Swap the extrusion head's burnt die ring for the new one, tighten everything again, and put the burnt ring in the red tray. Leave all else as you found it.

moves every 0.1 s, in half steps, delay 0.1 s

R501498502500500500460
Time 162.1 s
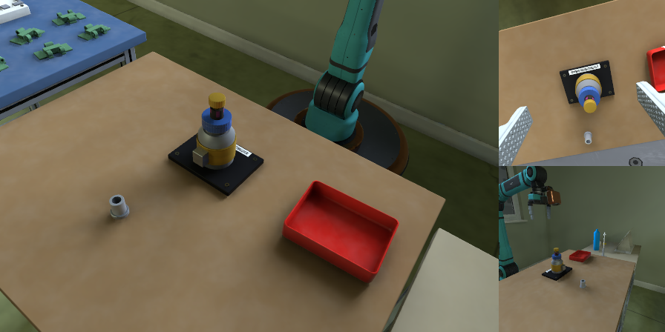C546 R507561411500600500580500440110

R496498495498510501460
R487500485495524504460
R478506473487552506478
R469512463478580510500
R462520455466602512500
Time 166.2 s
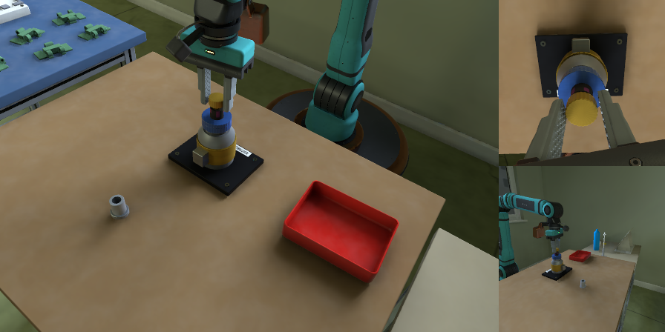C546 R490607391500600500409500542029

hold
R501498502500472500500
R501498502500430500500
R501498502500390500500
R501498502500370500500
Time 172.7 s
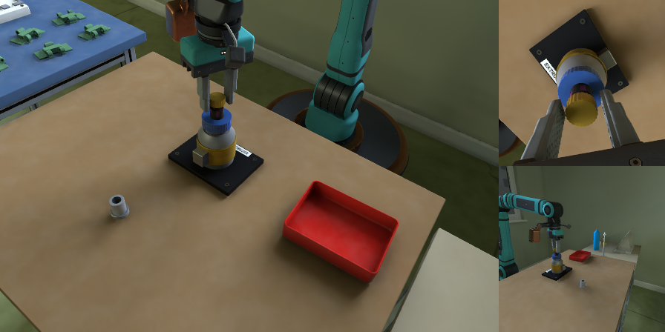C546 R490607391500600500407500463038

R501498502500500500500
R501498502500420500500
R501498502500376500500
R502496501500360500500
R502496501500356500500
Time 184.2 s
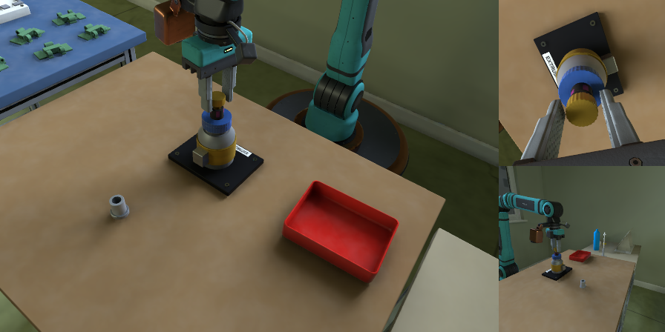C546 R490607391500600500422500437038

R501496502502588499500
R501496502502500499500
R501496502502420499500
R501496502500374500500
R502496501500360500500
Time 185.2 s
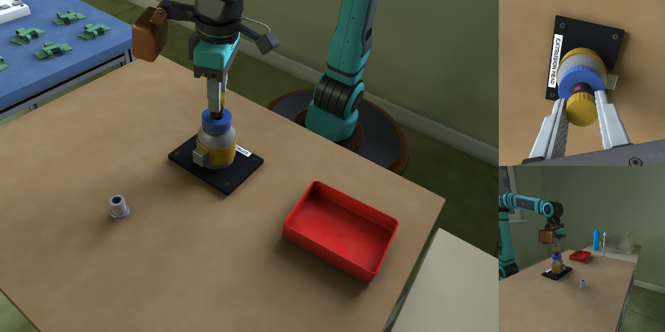C546 R490607391500600500489500401028

R501496502500356500500
R500496500500356500500
R500496500500356500500
R500496500500354500500
R500496500500354500500
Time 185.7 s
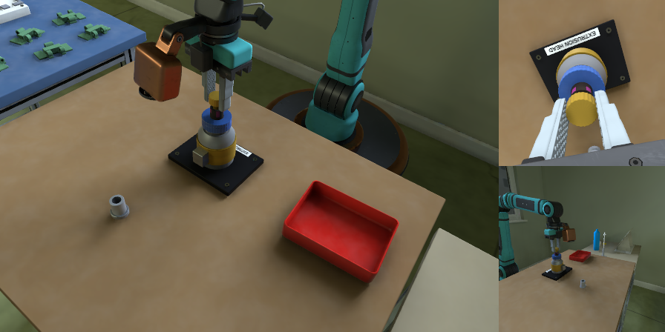C546 R490606391500600500585500447028

R500496500500354500500
R500496500500354500500
R500496500500354500500
R502496499500354500500
R502496499500356500500
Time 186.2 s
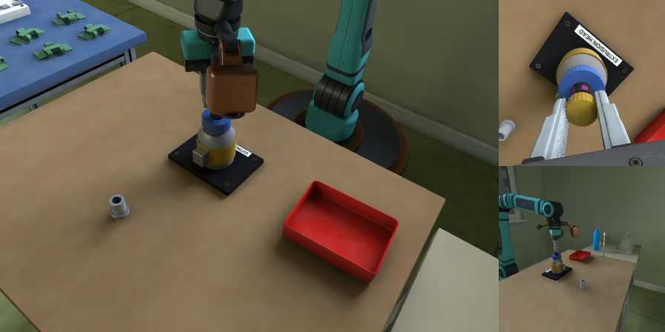C546 R490606391500600500594500535028

R502496499500356500500
R502496499500356500500
R502496499500354500500
R502496499500354500500
R502496499500354500500
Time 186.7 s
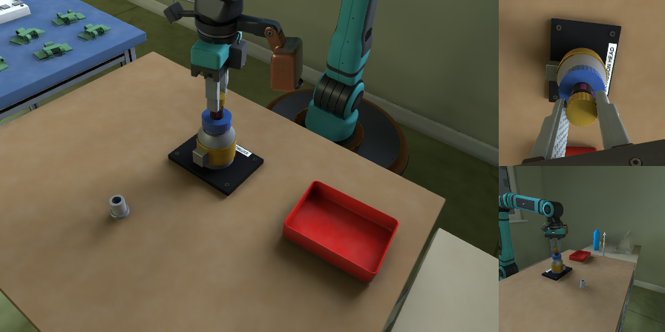C546 R490606391500600500510500600028

R502496501500354500500
R502496501500368500500
R502496501500408500500
hold
hold
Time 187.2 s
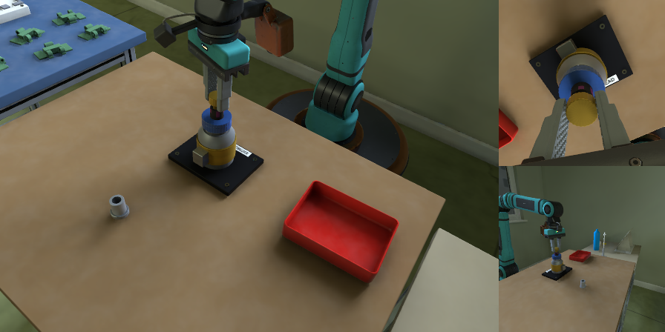C546 R490606391500600500437500578028

hold
hold
R502496501500546500514
R502496501500590500510
R502496501500628500500
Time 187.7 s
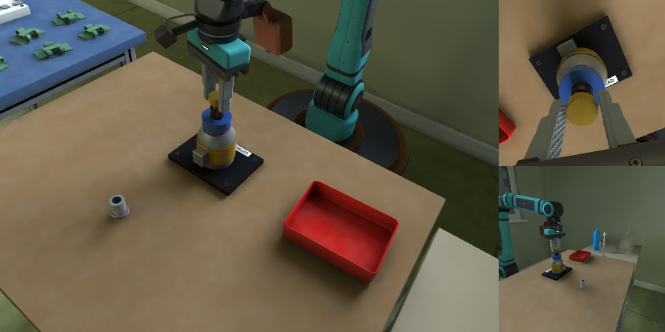C546 R490606391500600500450500586038

R500498500500640500500
R500498500500644500500
R501498502498646501500
R501498502498646501500
R501498502498646501500
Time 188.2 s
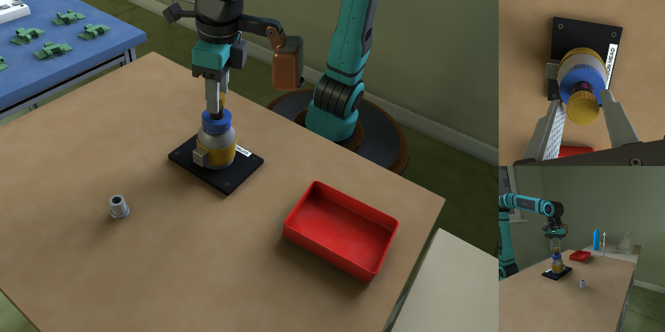C546 R490606391500600501536500593038

R501498502498646501500
R501498502500646500500
R502498501500644500500
R502498501500644500500
R502498501498644501500
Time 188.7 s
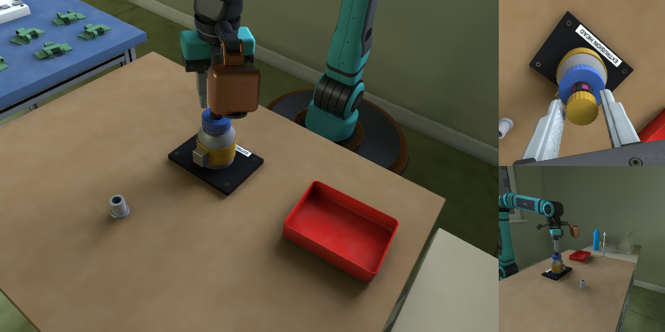C546 R490606391500600501598500518038

R501498502499646502500
R501496502501646502500
R501498502501646502500
R502498501500644500500
R502498501500644500500
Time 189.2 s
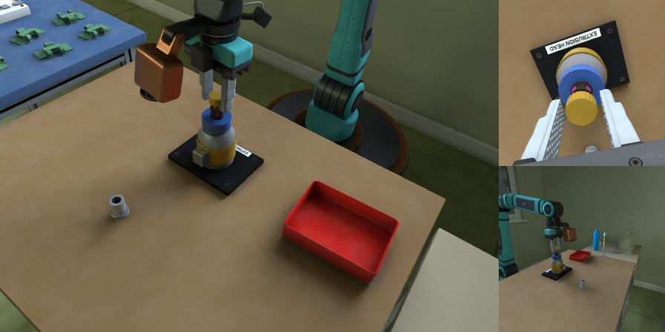C546 R490606391500600500567500426038

R501498502500644500500
R500498500501646502500
R500498500501646502500
R502496501501646502500
R502496501500644500500
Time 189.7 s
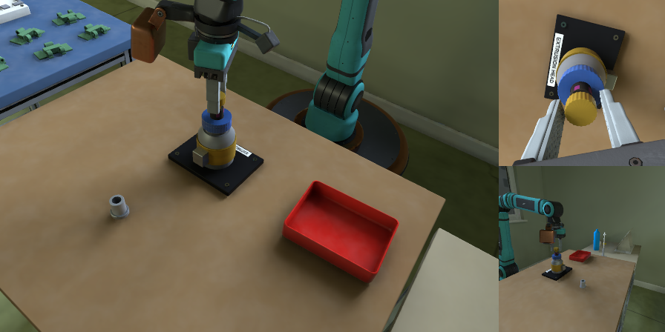C546 R490606390500600500472500404038

R501498502500644500500
R501498502500644500500
R501498502500644500462
R502496501500590500500
R502496501500502500500
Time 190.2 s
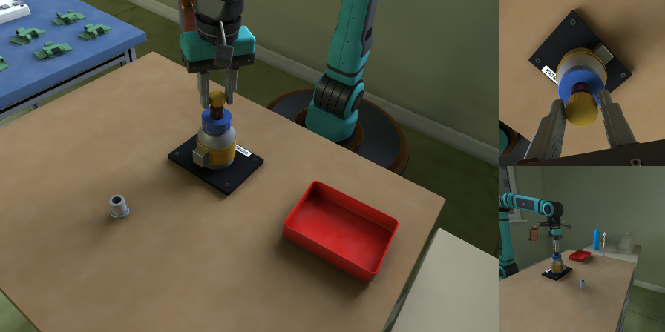C546 R490606391500600500404500472029

R501496502500420500500
R501496502500374500500
R501496502500358500500
R500496500500356500500
R500496500502356499500
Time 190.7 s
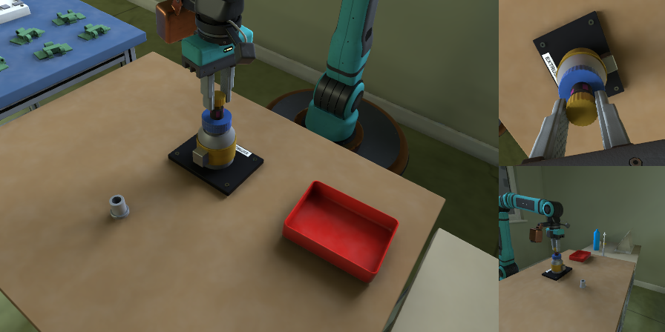C546 R490606391500600500434500425028

R500494500502354499500
R500494500500354500500
R500494500500354500500
R500494500500356500500
R500494500500356500500
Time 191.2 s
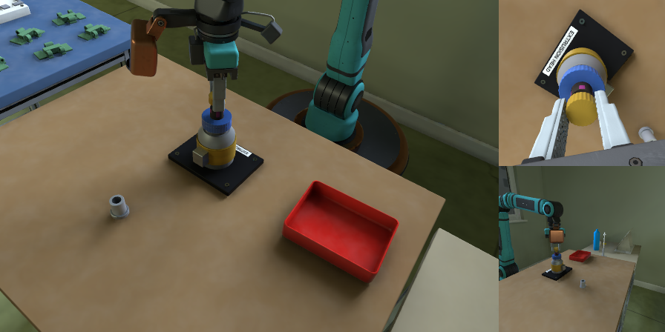C546 R490606391500600500529500404028

R500494500500354500500
R500494500500354500500
R500494500500354500500
R502492499500354500500
R502492499500354500500
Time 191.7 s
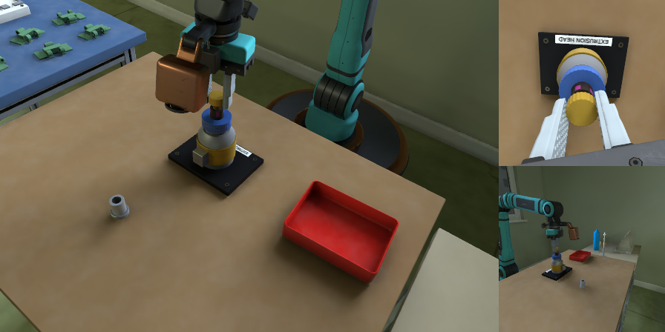C546 R490606391500600501599500485028

R502492499500354500500
R502492499500356500500
R502492499499356498500
R502492499499356498500
R502492499499354498500
